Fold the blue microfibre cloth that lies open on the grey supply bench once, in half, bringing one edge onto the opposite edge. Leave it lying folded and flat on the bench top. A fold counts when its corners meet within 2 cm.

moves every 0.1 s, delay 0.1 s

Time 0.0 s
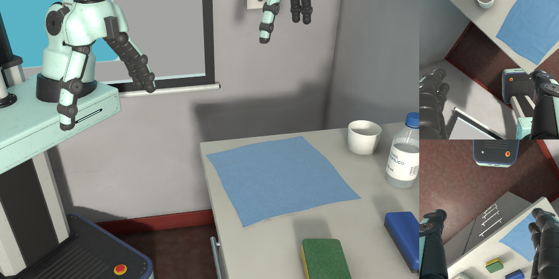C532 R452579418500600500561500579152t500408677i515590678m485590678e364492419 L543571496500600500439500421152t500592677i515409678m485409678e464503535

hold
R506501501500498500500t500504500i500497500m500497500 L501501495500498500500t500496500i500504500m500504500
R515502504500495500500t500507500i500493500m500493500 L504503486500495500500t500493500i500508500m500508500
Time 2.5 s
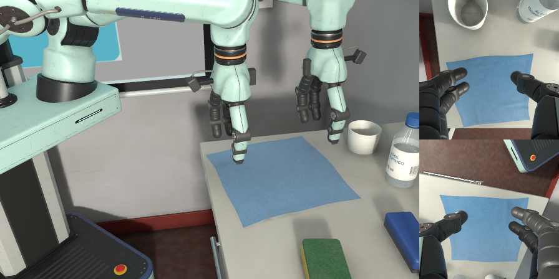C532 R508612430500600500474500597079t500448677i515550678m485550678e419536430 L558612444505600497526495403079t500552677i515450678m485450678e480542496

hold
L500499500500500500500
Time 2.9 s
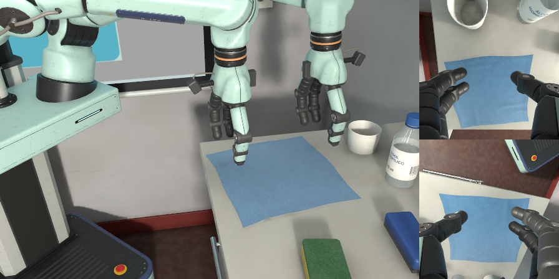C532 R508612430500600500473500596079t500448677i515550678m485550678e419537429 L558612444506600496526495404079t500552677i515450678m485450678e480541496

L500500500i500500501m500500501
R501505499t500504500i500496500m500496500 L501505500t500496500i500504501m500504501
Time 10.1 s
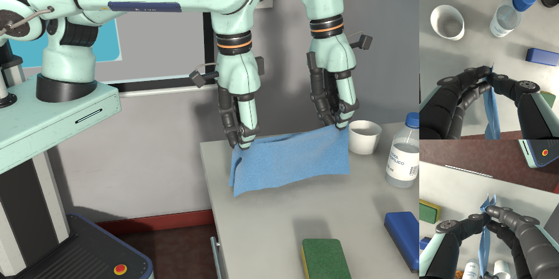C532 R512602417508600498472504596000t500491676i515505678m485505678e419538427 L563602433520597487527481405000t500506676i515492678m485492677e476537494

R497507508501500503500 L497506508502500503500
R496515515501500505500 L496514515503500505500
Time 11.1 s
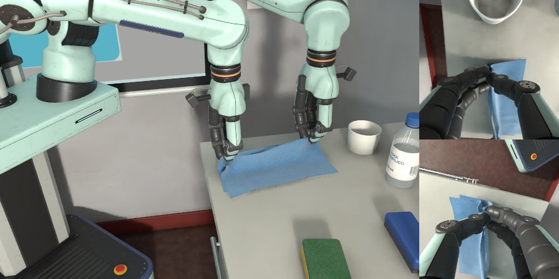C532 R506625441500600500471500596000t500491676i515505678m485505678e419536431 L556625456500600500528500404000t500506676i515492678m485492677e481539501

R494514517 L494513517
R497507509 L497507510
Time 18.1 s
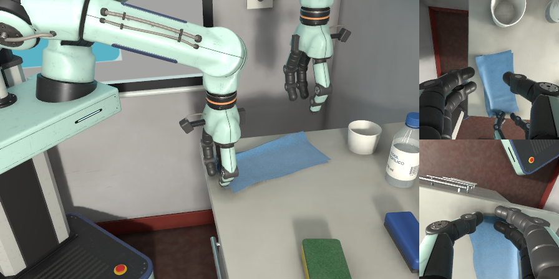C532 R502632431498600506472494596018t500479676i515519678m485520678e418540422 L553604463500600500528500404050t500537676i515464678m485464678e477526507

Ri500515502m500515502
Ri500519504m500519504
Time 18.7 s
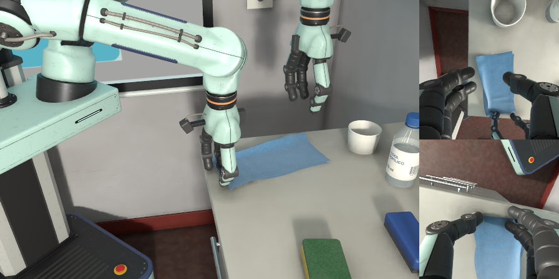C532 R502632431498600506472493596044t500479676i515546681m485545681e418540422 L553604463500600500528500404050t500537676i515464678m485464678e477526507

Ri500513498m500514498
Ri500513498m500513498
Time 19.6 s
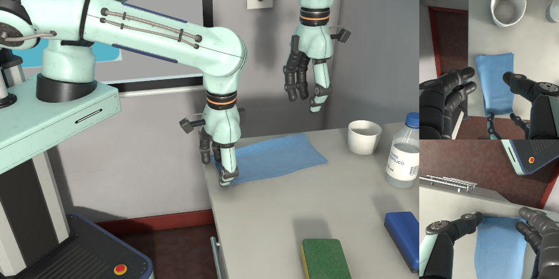C532 R502632431498600505472494596063t500479676i515565679m485564678e418540422 L552605462500600500528500404050t500537676i515464678m485464678e476525508

R504487501497500499500 L475520483499500499500
R508488503497500499500 L471525481498500499500
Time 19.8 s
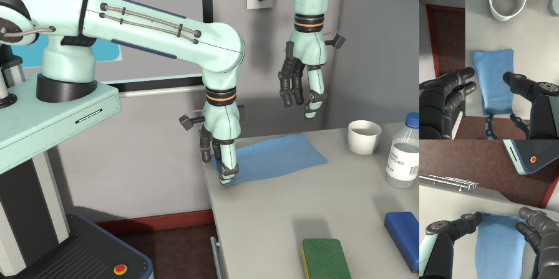C532 R503630431499600503472497596063t500479676i515565679m485564678e417538423 L548608460500600499529499404050t500537676i515464678m485464678e474523508

R512491505496500499500 L473528482
R512495507496500499500 L479527486498500500500e498497501
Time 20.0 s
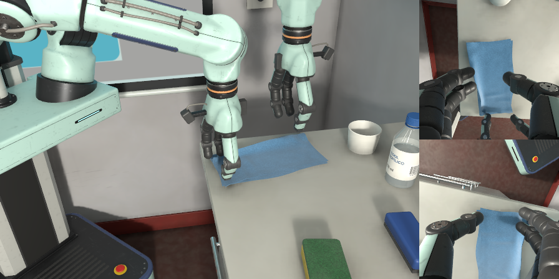C532 R504627431500600501472499596063t500478676i515565679m485564678e418538425 L542614456501600498528498404050t500537676i515464678m485464678e472520507

R508498505 L489517493498500500500
R503500502
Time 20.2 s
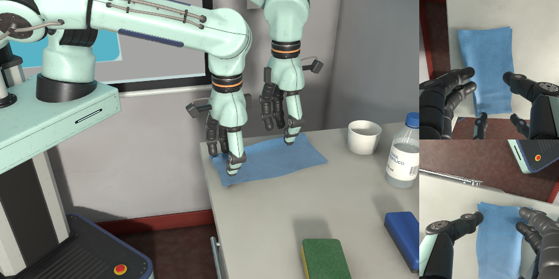C532 R507626433500600498471502596063t500478676i515565679m485564678e420539429 L537620452501600497528497404050t500537676i515464678m485464678e471519507

L500499500
L499500500
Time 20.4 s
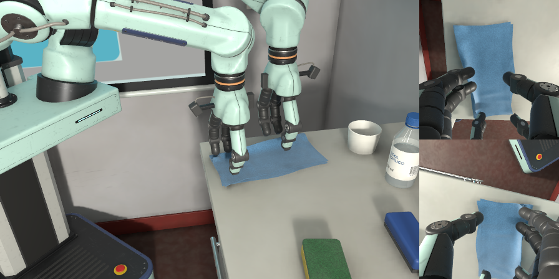C532 R508626433500600497471503596063t500478676i515565679m485564678e420539429 L537621452501600496529496404050t500537676i515464678m485464678e471519507

R502501502 L497507499
R505504506499500500500 L494516499499500500500
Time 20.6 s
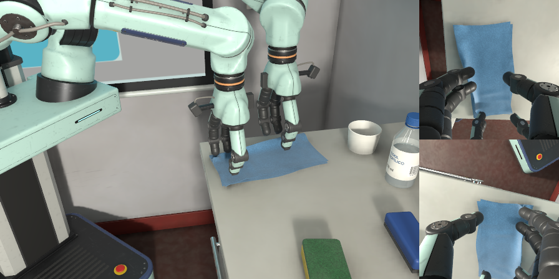C532 R507626433501600497472503596063t500478676i515565679m485564678e420539429 L536621452501600496528495404050t500537676i515464678m485464678e471519507

R504507507 L494519500
R501508507 L496517503
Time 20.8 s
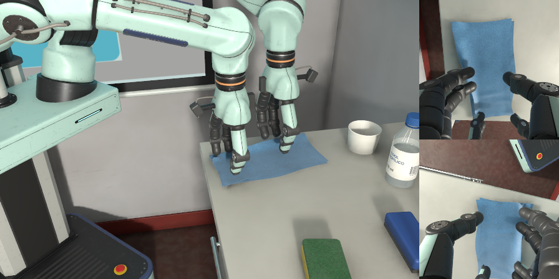C532 R509627434501600497472503596063t500478676i515565679m485564678e421541431 L535625452501600495529495404050t500537676i515464678m485464678e472519507

R499508506500500499500 L497512505
R498506506 L498508505
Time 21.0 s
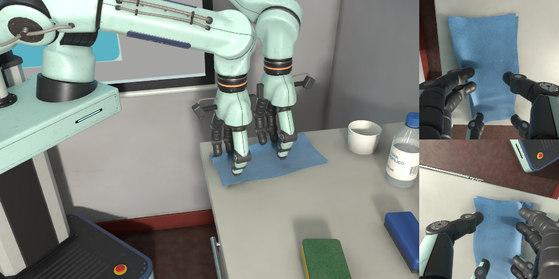C532 R509629436500600496472503596063t500478676i515565679m485564678e422542432 L534628452501600495528495404050t500537676i515464678m485464678e472520507

R498504504 L499504503
R499502502 L499502501
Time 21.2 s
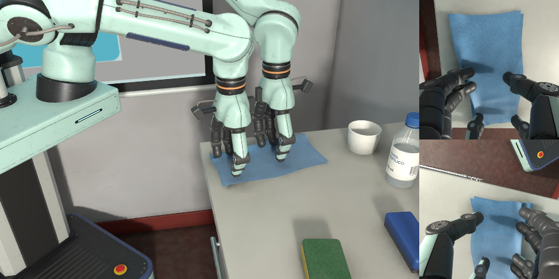C532 R509630437501600496472504596063t500478676i515565679m485564678e421541431 L534630453501600495528495404050t500537676i515464678m485464678e472520508

R500499501 L499499500
R500494501 L500494500
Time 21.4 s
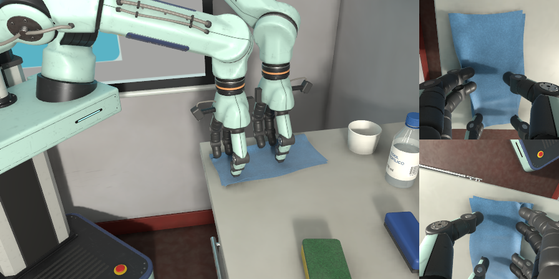C532 R508631437501600496472504596063t500478676i515565678m485564678e421541431 L534631454501600495529495404050t500537676i515464678m485464678e472520508

R498483502501500500500 L503482502501500500500
R497470503502500501500 L506470505502500500500
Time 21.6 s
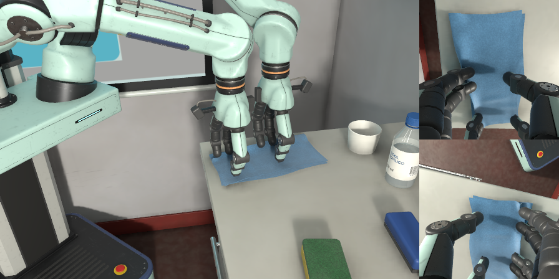C532 R509630438501600497472504596063t500478676i515565679m485564678e421541432 L534630454501600495528495404050t500537676i515464678m485464678e472519508

R495459505 L513461508502500501500
R493454508502500501500 L520456512502500501500
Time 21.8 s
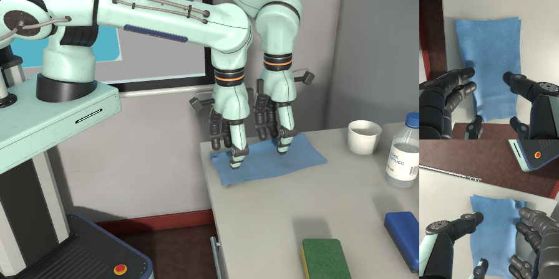C532 R508624438501600498472502596063t500478676i515565678m485564678e420538432 L535624455501600496529496404050t500537676i515464678m485464678e471518509

R492453511 L525456515502500501500
R492456514 L525458515503500501500
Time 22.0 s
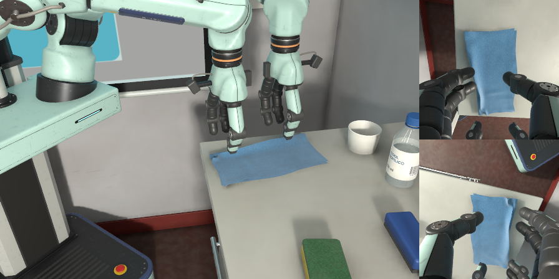C532 R507614440501600499472501596063t500478676i515565678m485564678e418533433 L539614457501600497529497404050t500537676i515464678m485464678e471517509

R495470510 L518471511
R498487504 L508488504
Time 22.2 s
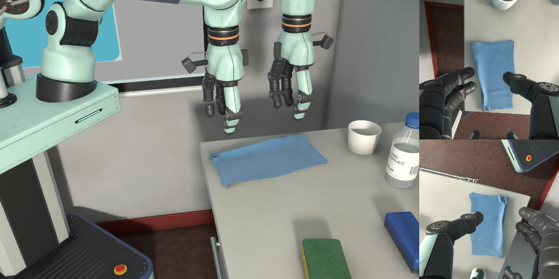C532 R505604443501600500472500596063t500478676i515565678m485564678e416529435 L545605460500600499529499404050t500537676i515464678m485464678e472518509

hold
hold
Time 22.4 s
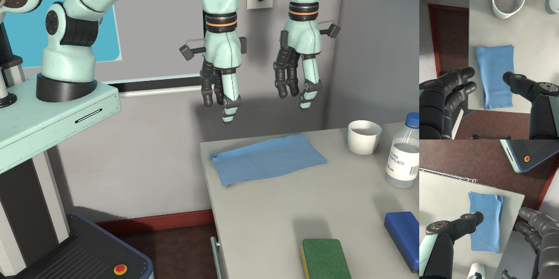C532 R504600444501600500471500596063t500478676i515565678m485564678e416528436 L547602462500600500529500404050t500537676i515464678m485464678e473519509

hold
hold
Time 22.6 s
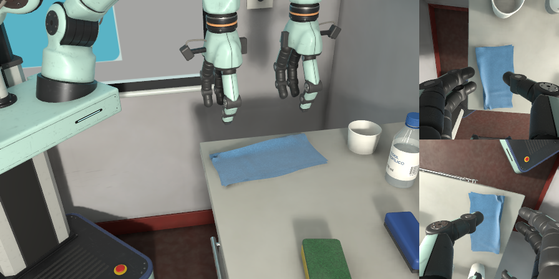C532 R504601444500600500472500596063t500478676i515565678m485564678e416528436 L547602461500600500529500404050t500537676i515464678m485464678e473519509

hold
hold
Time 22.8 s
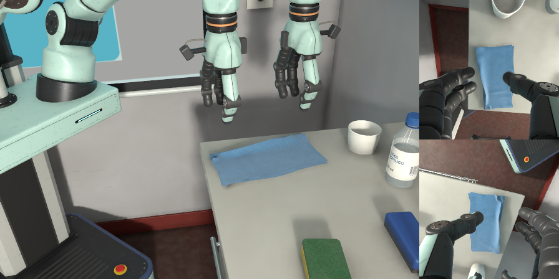C532 R504601444500600500472500596063t500478676i515565678m485564678e416528436 L547602461500600500529500404050t500537676i515464678m485464678e473519509

hold
hold
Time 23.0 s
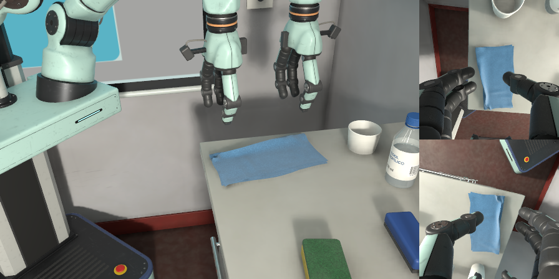C532 R504601444500600500472500596063t500478676i515565678m485564678e416528436 L547602461500600500529500404050t500537676i515464678m485464678e473519509

hold
hold
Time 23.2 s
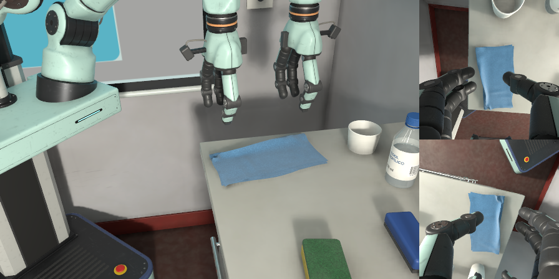C532 R504601444500600500472500596063t500478676i515565678m485564678e416528436 L547602461500600500529500404050t500537676i515464678m485464678e473519509

hold
hold
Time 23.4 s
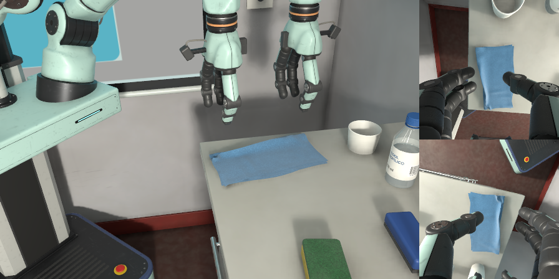C532 R504601444500600500472500596063t500478676i515565678m485564678e416528436 L547602461500600500529500404050t500537676i515464678m485464678e473519509

done
